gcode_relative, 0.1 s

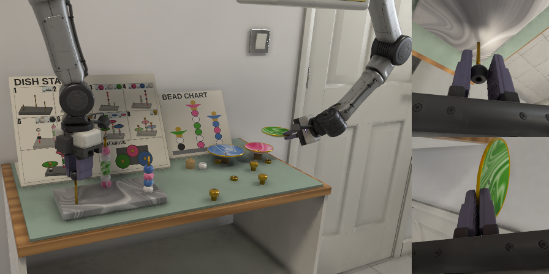R 248 -217 882, 83 31 -46, 43 16 89, 4. L 33 562 929, 0 0 -100, -86 -50 0, 23. Base. Camera -898 745 1304, 84 -46 -29, -46 -88 5

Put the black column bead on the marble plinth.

T1 G91 G1 X0.0 Y0.0 Z0.0 A0.0 B0.0 C0.0 S0.3
T2 G91 G1 X0.1 Y-0.4 Z-7.6 A0.0 B0.0 C0.0 S0.6
